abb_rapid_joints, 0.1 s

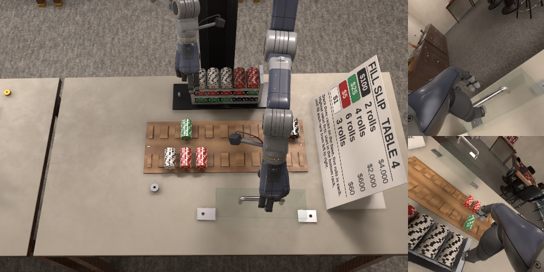R joints -2 -19 -34 130 -29 -81 27, 315 -78 188, 0 0 -100, 100 1 0, 82, tips 15 -2 124, 24 95 126, 7 95 125, -10 40 66, -21 39 59. L joints -7 58 0 43 -4 -65 7, 725 124 233, 0 0 -100, -100 2 0, 42, tips 15 -18 125, 23 -75 126, 6 -76 125, -10 -40 65, -21 -39 59. Torso joints 754. Base. Camera 1061 -5 1303, -43 -3 -90, -1 100 -3
T_ROB_R: MoveAbsJ [-2.0,-19.1,-34.4,130.3,-28.9,-80.9,26.9], vmax, fine, tool0;
T_ROB_R: g_MoveTo 81.8;
T_ROB_R: Set_thumb [15.3,-1.6,124.5];
T_ROB_R: Set_index [23.9,95.1,125.5];
T_ROB_R: Set_middle [6.5,95.3,125.4];
T_ROB_R: Set_ring [-9.8,40.4,66.3];
T_ROB_R: Set_little [-21.2,39.4,59.5];
T_ROB_L: MoveAbsJ [-7.3,58.4,-0.2,43.3,-3.9,-65.0,7.0], vmax, fine, tool0;
T_ROB_L: g_MoveTo 42.4;
T_ROB_L: Set_thumb [15.2,-18.1,124.6];
T_ROB_L: Set_index [23.4,-75.4,125.5];
T_ROB_L: Set_middle [6.5,-75.5,125.3];
T_ROB_L: Set_ring [-9.5,-40.0,65.5];
T_ROB_L: Set_little [-21.1,-39.0,59.3];
Set_torso [754.0];
Set_base [0.0,0.0,0.0];

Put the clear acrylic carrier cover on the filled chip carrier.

T_ROB_R: MoveAbsJ [1.9,-12.8,-29.8,126.5,-21.0,-80.7,21.5], vmax, fine, tool0;
T_ROB_R: g_MoveTo 81.7;
T_ROB_R: Set_thumb [15.4,-1.4,124.5];
T_ROB_R: Set_index [23.9,95.8,125.5];
T_ROB_R: Set_middle [6.5,95.5,125.4];
T_ROB_R: Set_ring [-9.8,40.4,65.4];
T_ROB_R: Set_little [-21.0,39.5,59.5];
T_ROB_L: MoveAbsJ [-7.3,58.2,-0.2,43.2,-3.9,-64.5,7.0], vmax, fine, tool0;
T_ROB_L: g_MoveTo 42.3;
T_ROB_L: Set_thumb [15.2,-17.5,124.1];
T_ROB_L: Set_index [23.4,-76.0,125.5];
T_ROB_L: Set_middle [6.5,-76.2,125.3];
T_ROB_L: Set_ring [-9.6,-40.1,65.3];
T_ROB_L: Set_little [-20.9,-39.2,58.5];
Set_base [-0.2,0.0,0.0];
